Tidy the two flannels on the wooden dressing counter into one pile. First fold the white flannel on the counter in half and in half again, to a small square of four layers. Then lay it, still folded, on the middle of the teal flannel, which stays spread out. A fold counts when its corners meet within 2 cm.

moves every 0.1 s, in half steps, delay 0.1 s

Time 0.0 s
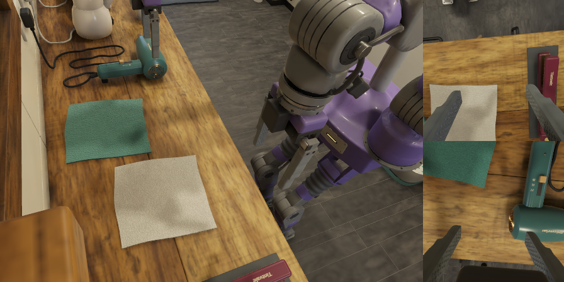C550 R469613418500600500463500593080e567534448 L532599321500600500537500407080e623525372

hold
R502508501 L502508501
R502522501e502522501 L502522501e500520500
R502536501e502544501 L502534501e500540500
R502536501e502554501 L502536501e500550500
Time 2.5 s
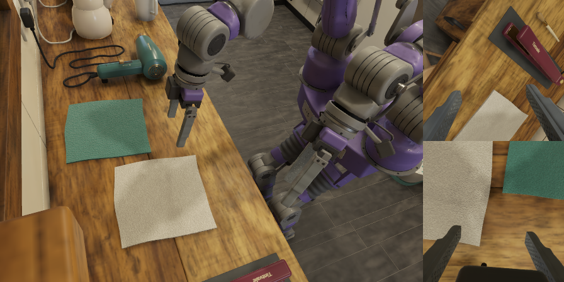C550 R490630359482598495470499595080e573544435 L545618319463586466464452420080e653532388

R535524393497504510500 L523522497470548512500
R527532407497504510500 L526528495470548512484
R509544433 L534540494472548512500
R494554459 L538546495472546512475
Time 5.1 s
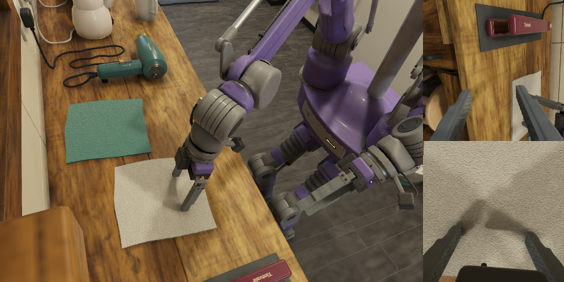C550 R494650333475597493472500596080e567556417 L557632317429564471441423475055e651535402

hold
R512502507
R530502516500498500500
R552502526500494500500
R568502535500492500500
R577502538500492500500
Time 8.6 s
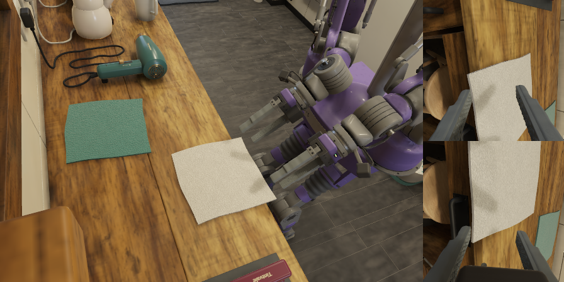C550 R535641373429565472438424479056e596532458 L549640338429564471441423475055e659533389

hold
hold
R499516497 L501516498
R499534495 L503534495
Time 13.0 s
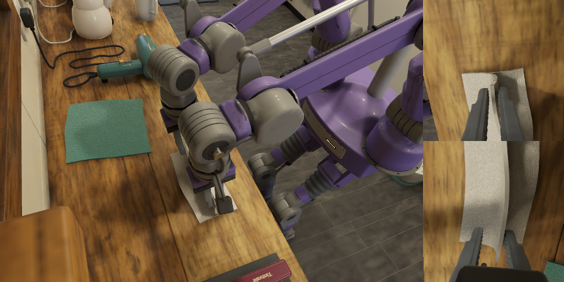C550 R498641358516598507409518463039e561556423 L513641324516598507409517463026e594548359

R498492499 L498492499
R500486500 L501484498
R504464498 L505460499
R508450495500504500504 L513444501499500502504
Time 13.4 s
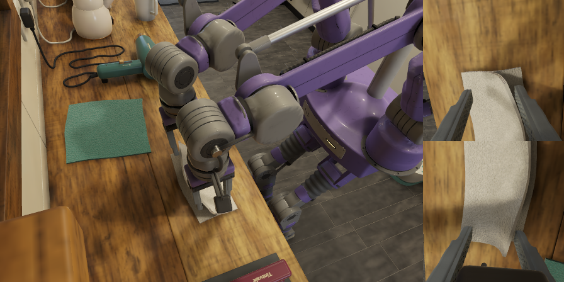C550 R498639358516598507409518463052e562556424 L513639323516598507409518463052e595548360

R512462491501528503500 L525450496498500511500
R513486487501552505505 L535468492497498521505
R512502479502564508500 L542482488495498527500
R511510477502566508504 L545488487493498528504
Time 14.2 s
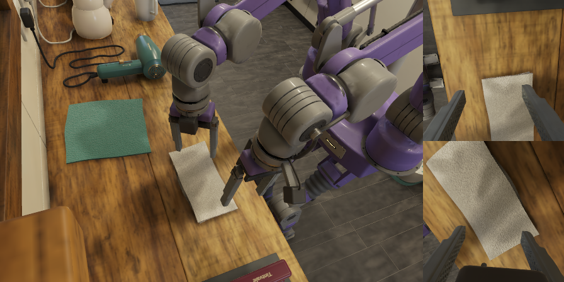C550 R503635350510599500407509536069e567552424 L528628319484599500409486461070e624533372

R514514476502568508500 L548490486495498527500
R512514475503566506504 L546490485495498527504
R512514475503564506500 L543490486494498526500
R511514477503562506500 L542492488494498526500
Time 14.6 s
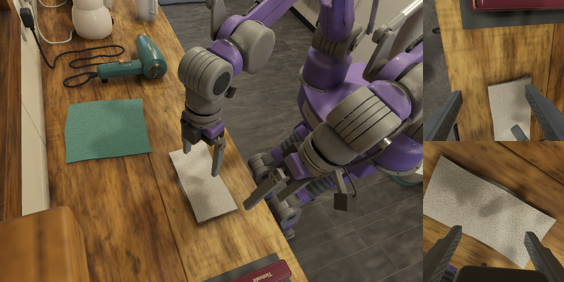C550 R505638345504600499430504572078e568552423 L537626317467594497414468460078e634531379

R509510484501548505500 L534494490495498520500
R507506488500532504500 L523496493497498512500
R503504495501516503500
hold
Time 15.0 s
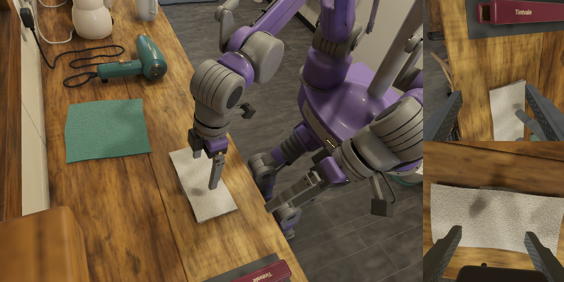C550 R508640342500600499460500592078e569552422 L544624314453588493420454460078e641531387

L500500500500500500500
hold
R500502500
R494514503
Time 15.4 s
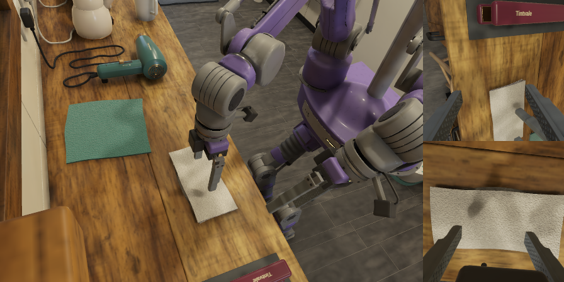C550 R508640341499600500462500592078e569552421 L545624314452588493421454460078e641531388

R489528507
R489532507
R491530507499500497500
R495526504
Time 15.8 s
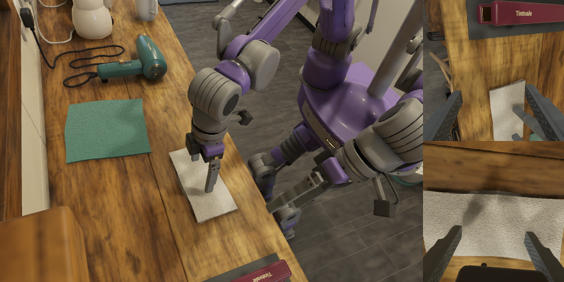C550 R506646343500600500462500592078e567554421 L545624314452588493421454460078e641531388

R499522502500498500500
R506514501500484500500
R512506503500468500500
R516502505500450500500
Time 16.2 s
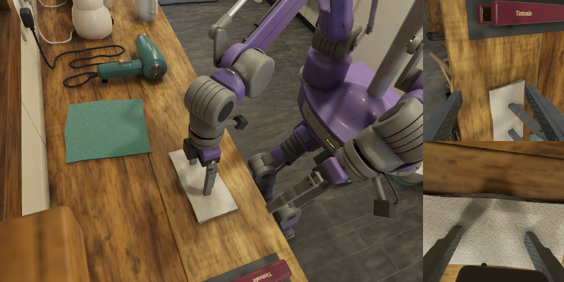C550 R506649343501600500458501591078e567554420 L545624314452588493421454460078e641531388

R520502505500436500500
R522504506500430500500
R522504506500430500500
R522502506500430500500
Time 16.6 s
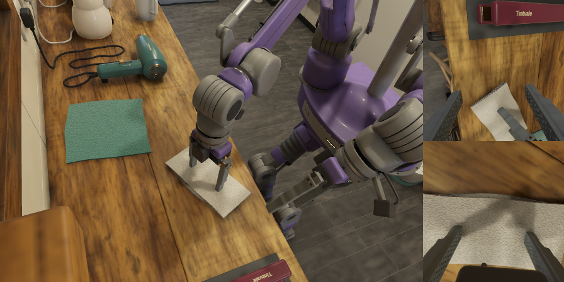C550 R510649344500600500425500566078e569552422 L545624314452588493421454460078e641531388

R523502504500430500500
R523504504500430500500
R524504507500430500500
R524502507500428500500
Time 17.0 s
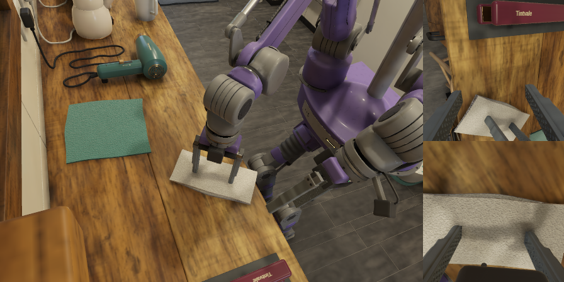C550 R514649346500600500402500521078e571550423 L545624314452588493421454460078e641531388

R522502506500430500500
R519504504501442498500
R514500504501456498500
R511486504500474500500
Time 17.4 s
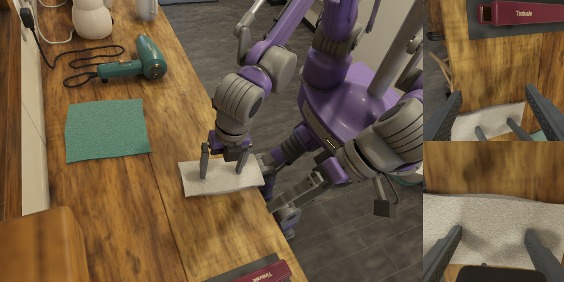C550 R519649347500600500405500470078e573548425 L545624314452588493421454460078e641531388

R511470504501490503497
R521462508496498511500
R531466511490500524494
R538476518484500539500
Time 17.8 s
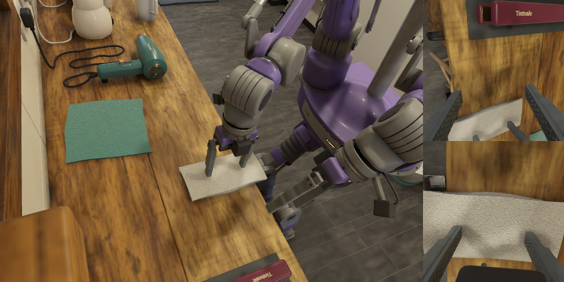C550 R522643348494600498407494463078e580542432 L545624314452588493421454460078e641531388

R544486519480500551500
R546492520476498556500
R549494519476498556500
R549496519478500554490
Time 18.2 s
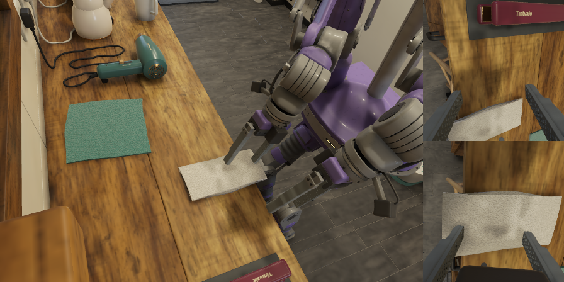C550 R530640352463592485415461466072e589535443 L545624314452588493421454460078e641531388

R545496517480500551488
R534496513486500540500
R524496510490500529500
R511498504494500515500
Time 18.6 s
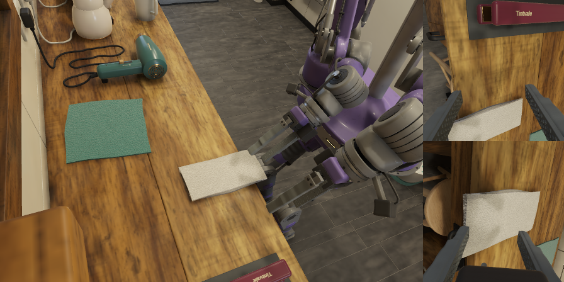C550 R540639355434570473435428474060e593534448 L545624314452588493421454460078e641531388

R503500502
hold
hold
R500518500
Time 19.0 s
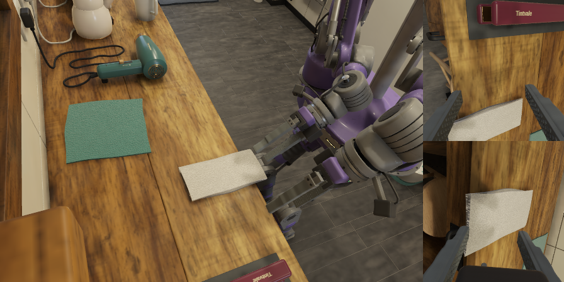C550 R541639356429564471440424476060e593534447 L545624314452588493421454460078e641531388

R502538501
R503554499
R499556497
R483542493
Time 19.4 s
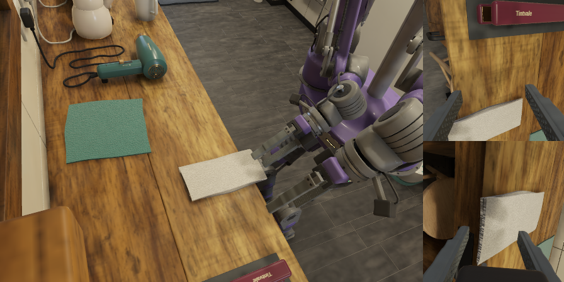C550 R542648356429564471440423476060e592536439 L545624314452588493421454460078e641531388

R470520487
R469498489
R477482491502500501460
R495470497500500500460
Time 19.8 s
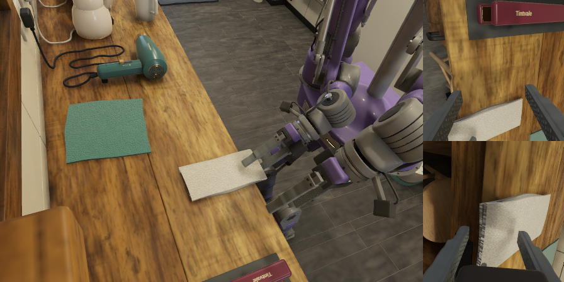C550 R536650354429565471440424475060e589538434 L545624314452588493421454460078e641531388

R508468502500500500460
R510480503500500500460
R503492502500500500460
R500498500500500500471
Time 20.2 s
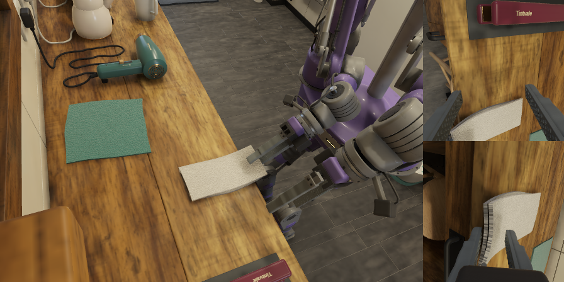C550 R537645354429565471440424475014e591536439 L545624314452588493421454460078e641531388

hold
hold
R500502500
hold
hold
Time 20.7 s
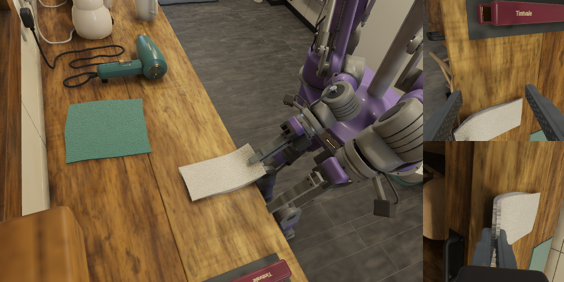C550 R537646354429565471440424475005e591536439 L545624314452588493421454460078e641531388

R494486499504500486500
R487468495510500471500
R479456492517500459500
R471452490519500451500
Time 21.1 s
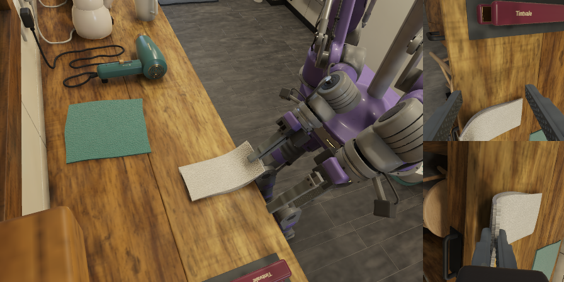C550 R535640353442578477428438470005e592534447 L545624314452588493421454460078e641531388

R461454487521500448500
R456460484521500448500
R451470481521500448500
R448478479521500448500
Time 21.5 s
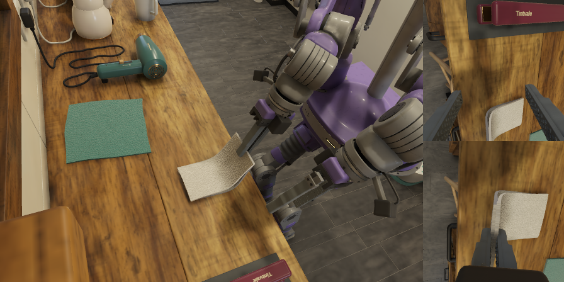C550 R526631350477597491411475463005e587536441 L545624314452588493421454460078e641531388

R446490478521500448500
R446500478521500448500
R448510479520502449500
R449520480518502453500
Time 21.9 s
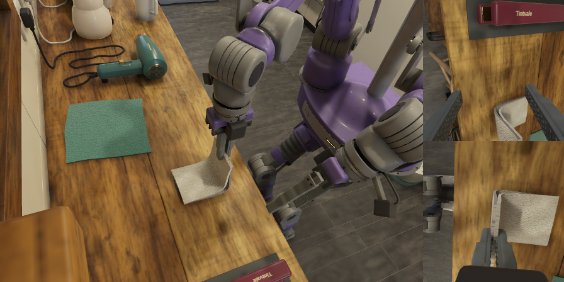C550 R514630345514599506408516463005e569552422 L545624314452588493421454460078e641531388

R458528485513500466500
R468534491508500479500
R482526494
R495514497501500498500
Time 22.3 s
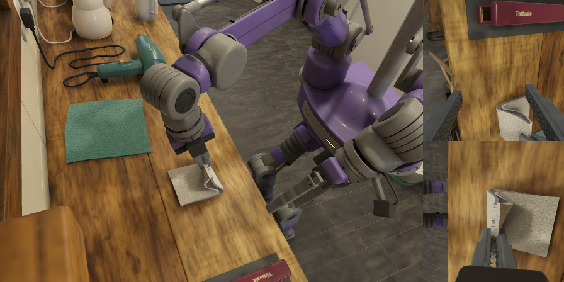C550 R507635343531594513413534465005e558568412 L545624314452588493421454460078e641531388

R501508498
hold
R500502500500500500513
R498502499
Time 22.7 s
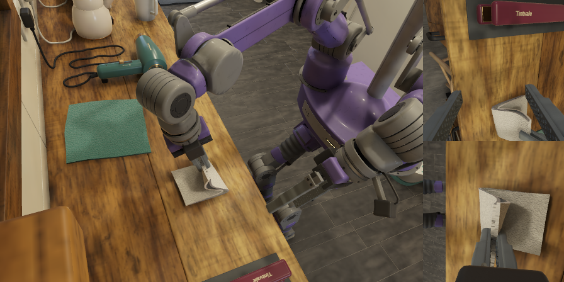C550 R507636343532594513413535464006e557571411 L545624314452588493421454460078e641531388

R497502498499500502532
R495500497
R495498497501500503528
R493496496
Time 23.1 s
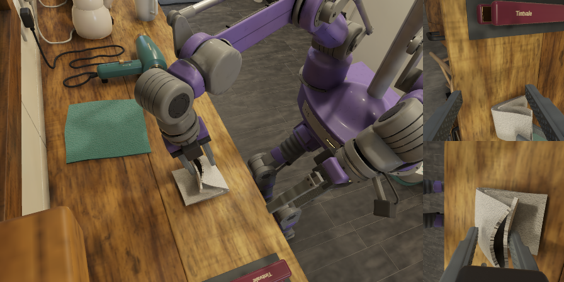C550 R506636342531594513413534464051e557571411 L545624314452588493421454460078e641531388

R491494495498500503500
R485482494493500517500
R479466492487500530514
R493462496489500531500
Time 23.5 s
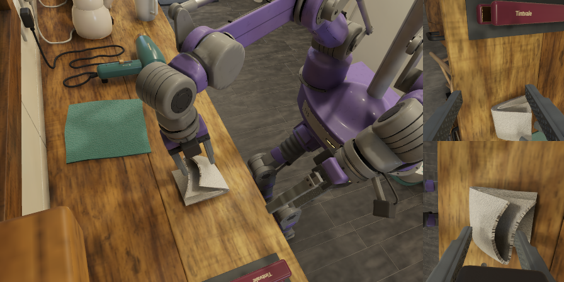C550 R503632341521597508410522463066e559566413 L545624314452588493421454460078e641531388

R512470503491500523513
R528480507494504515500
R536486514497512510494
R531492514499530506500
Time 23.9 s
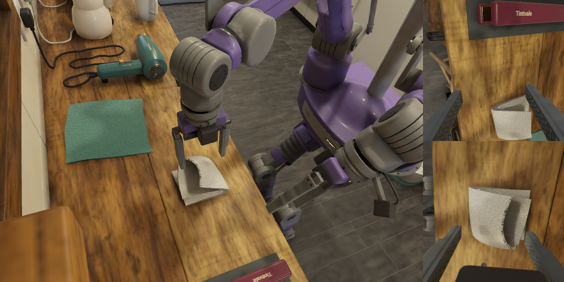C550 R508627342508600503406509466079e568554420 L545624314452588493421454460078e641531388

R520498509501550505488
R510500506502562504500
R508502507501566503494
R509502508501566503500
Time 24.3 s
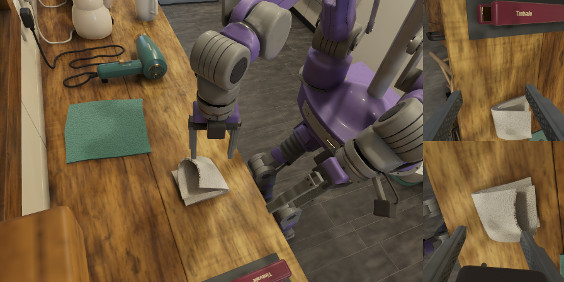C550 R511627344506600502400506501061e570550423 L545624314452588493421454460078e641531388

R511502509502564504494
R512502507502564504500
R509504508501566503495
R509504508501566503500
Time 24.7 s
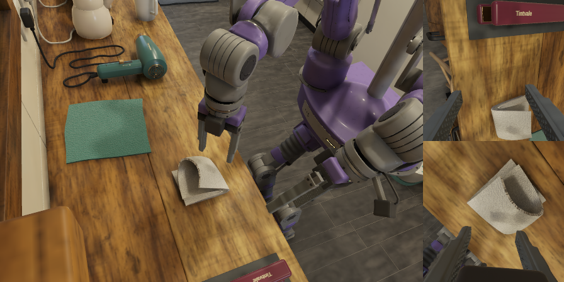C550 R513628345504600500412503547050e573547426 L545624314452588493421454460078e641531388

R511502509502564504494
R512504507502562504500
R510504506501560503500
R508502507501548503500
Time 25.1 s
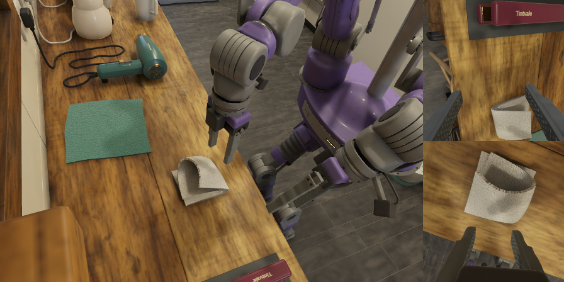C550 R515629347501600500443500582044e575545429 L545624314452588493421454460078e641531388

R504502505502534501500
R502502504500518500500
R500500500500506500497
R500500500500500500497
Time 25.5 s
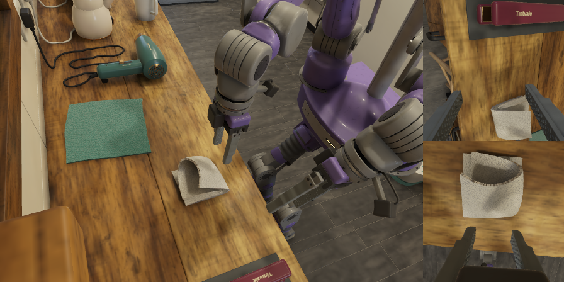C550 R516629348500600500462500593044e576544430 L545624314452588493421454460078e641531388

R500500500500500500497
hold
hold
R491514499498496499500
R481528496498494499500
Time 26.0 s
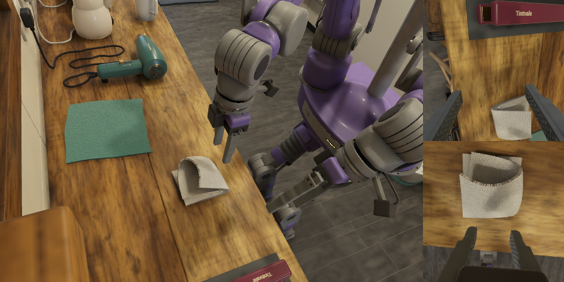C550 R516629348500600500462500592041e576544430 L545624314452588493421454460078e641531388

R472542493497492498500
R467548492495490497500
R470546492
R475538492
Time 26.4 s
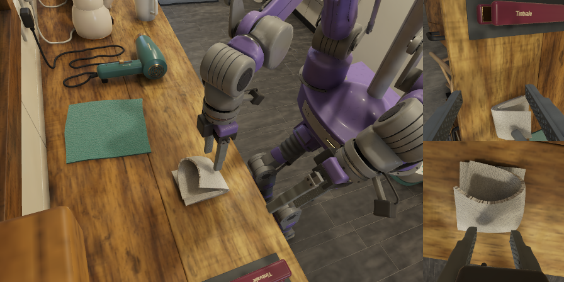C550 R510638347502600497456503590041e571548426 L545624314452588493421454460078e641531388

R480532491499498502500
R482528492
R485524494
R493520496500498500500
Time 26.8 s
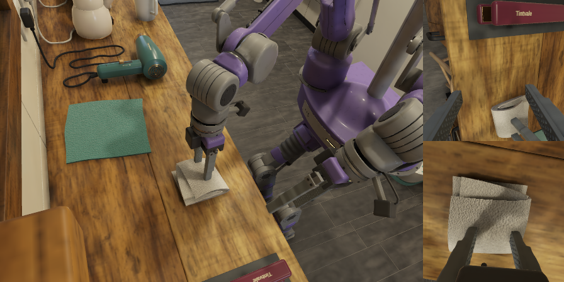C550 R506644345501600497455503589041e568551423 L545624314452588493421454460078e641531388

R504510500500484500500
R516504505500468500500
R528504507500450500500
R536504510500438500500
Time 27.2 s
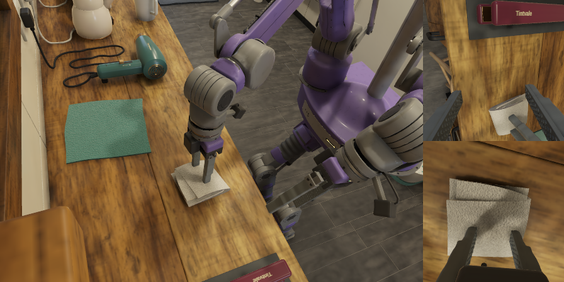C550 R507646345502600497442504581041e569551423 L545624314452588493421454460078e641531388

R541502510500432500500
R541502510500430500500
R541504510500430500500
R540504512503430499500
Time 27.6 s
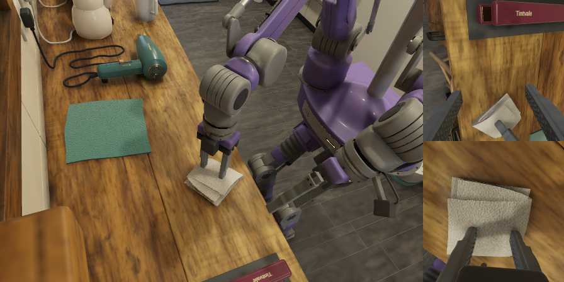C550 R514646347503600498413504550041e572548425 L545624314452588493421454460078e641531388

R540504512503430499500
R541502513500430500500
R542502511500430500500
R541504510501432498500
